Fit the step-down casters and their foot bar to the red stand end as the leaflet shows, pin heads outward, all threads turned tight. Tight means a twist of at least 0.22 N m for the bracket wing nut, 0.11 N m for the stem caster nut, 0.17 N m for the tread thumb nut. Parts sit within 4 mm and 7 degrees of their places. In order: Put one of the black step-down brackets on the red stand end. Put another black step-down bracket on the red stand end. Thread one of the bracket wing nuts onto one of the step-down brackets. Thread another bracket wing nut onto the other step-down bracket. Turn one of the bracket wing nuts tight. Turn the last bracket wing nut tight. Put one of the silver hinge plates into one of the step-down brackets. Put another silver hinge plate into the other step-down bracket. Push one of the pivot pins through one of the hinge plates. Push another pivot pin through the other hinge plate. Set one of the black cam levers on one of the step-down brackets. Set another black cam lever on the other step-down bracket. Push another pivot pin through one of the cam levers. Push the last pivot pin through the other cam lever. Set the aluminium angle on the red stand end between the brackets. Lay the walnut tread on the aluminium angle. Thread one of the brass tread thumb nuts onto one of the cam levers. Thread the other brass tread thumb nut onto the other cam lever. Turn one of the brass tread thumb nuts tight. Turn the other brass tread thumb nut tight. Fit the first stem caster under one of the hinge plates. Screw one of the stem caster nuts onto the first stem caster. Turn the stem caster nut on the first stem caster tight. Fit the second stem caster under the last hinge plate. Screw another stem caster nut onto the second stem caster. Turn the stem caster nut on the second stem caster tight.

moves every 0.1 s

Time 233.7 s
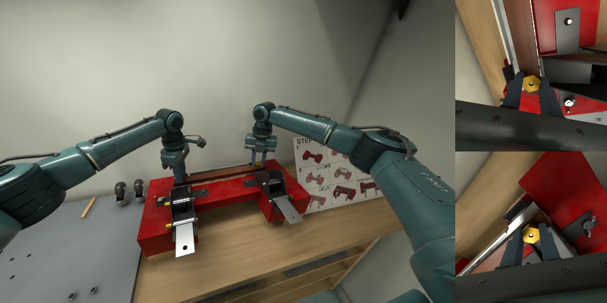C531 R532594377501600500594499465024e583543324 L461591357501600500478500402024e421545292 E485531

R500500500500555501500 L500500499500555500500
R500500500500547501500 L500500499500547500500
R500500500500539500500 L500500499500539500500
R500500500500532500500 L500500499500532500500
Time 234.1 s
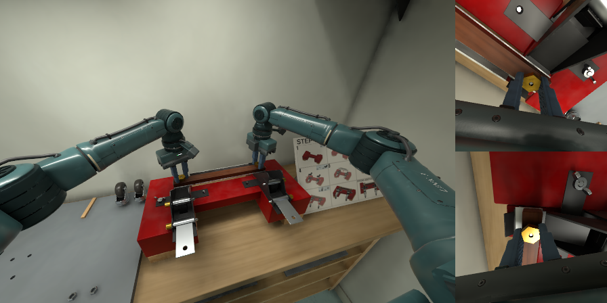C531 R532594377501600500550499413025e583544324 L461592357501600500422501438025e421545292 E485531

R500500500500520500500 L500500499500520500500
L500500499500509500500
hold
hold
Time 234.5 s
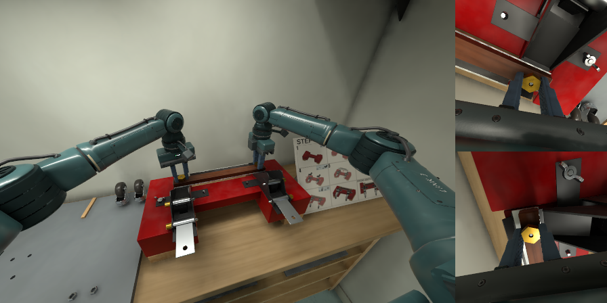C531 R532594378501600500535499406025e583544324 L461592357501600500412501452025e421545292 E485531

R500500500500502500515 L500500499500502500515
hold
hold
hold
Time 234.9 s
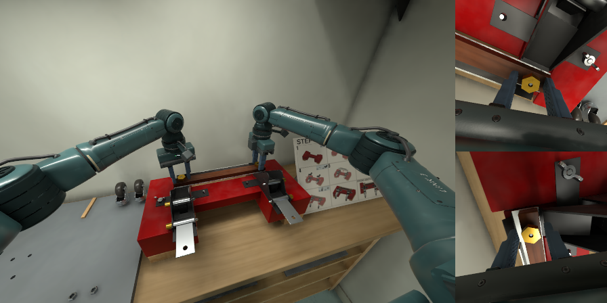C531 R532594378501600500534499406040e583544324 L461592357501600500412501453040e421545292 E485531

hold
hold
R500494500 L500495500
R500484500e500498501 L500485500e501488500
R497476498500499501500e499487500 L497477501500498500500e501490500
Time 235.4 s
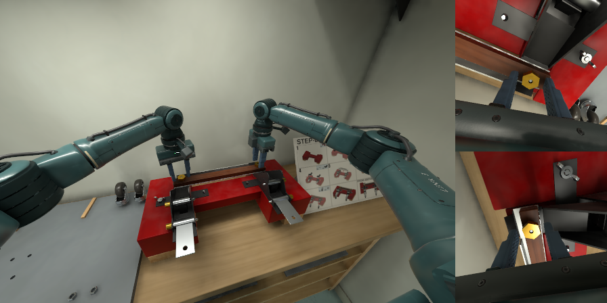C531 R531590377501600500534499406040e583543324 L461588357501600500412501453040e421544292 E485531

R492473493500497501500 L492475501500496500500e499486500
R480473486501488502500 L484484501500488499500e491490496
R465477477503475505500 L473493502501474498500
R454481471505463508516 L466502502501461497516
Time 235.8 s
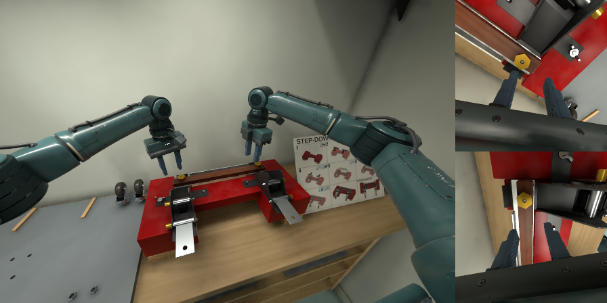C531 R521579370495600502556504417040e582538324 L452582357503600501427503432042e417540291 E485531

R448482468508455511500 L463506503502452496500
R446485468514453515500 L463510503502447496500
R445487468522456520500e514510495 L462512503502445496500e474507487
R445487470530463522500e517511494 L463512503502444496500e475506487
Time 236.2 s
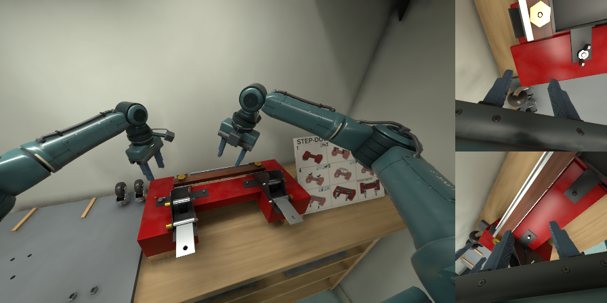C531 R499573357467593514589536471056e584540323 L437586358506600507494508400056e407543286 E485531

R445486472539470520500e514511495 L463512503502444495500e478506487
R446485473544477517500 L464513503502446495500
R449485474545482515500 L465513503502449496500
R451485474544484512500 L467512503502450497500
